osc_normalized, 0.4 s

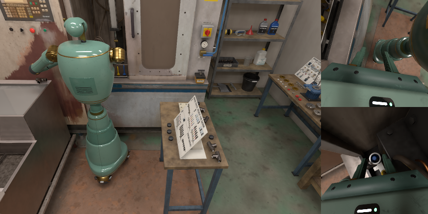R 550 134 1049, 15 54 -83, 96 -27 0, 45. L 268 129 1081, 3 -55 -83, -100 -4 -1, 51. Base. Camera -1433 -505 1991, 79 -5 -61, -3 -100 3

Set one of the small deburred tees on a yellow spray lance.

[-0.225, -0.075, 0.246, 0.000, 0.000, 0.000, 0.18, 0.000, 0.000, 0.000, 0.000, 0.000, 0.000, 0.07, 0.000, 0.000, 0.000]
